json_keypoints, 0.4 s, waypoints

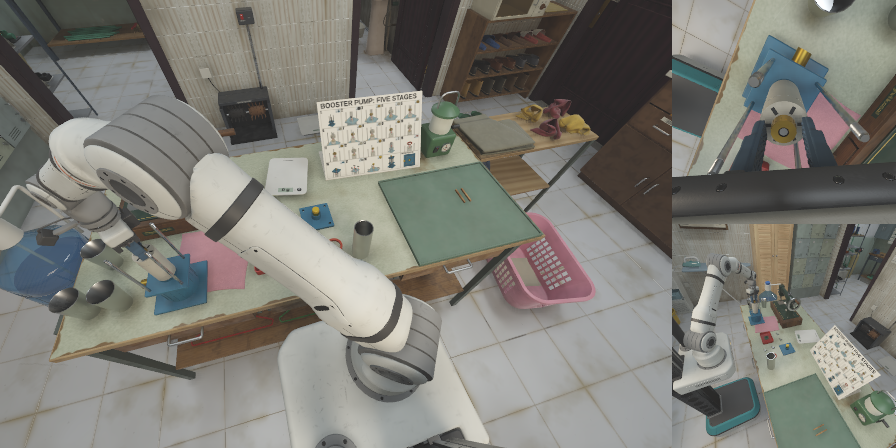R 451 494 237, 0 0 -100, 86 51 0, 36. Base. Camera -7 129 801, 56 -17 -81, -30 -96 0
{"arm": {"points": [451.8, 493.8, 356.7, 427.5, 479.9, 236.7, 475.5, 508.4, 236.7]}, "base": [0.0, 0.0, 0.000]}

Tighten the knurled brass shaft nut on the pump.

{"arm": {"points": [451.1, 494.6, 357.1, 447.8, 466.8, 237.1, 455.4, 522.1, 237.1]}, "base": [0.1, 0.0, 0.000]}
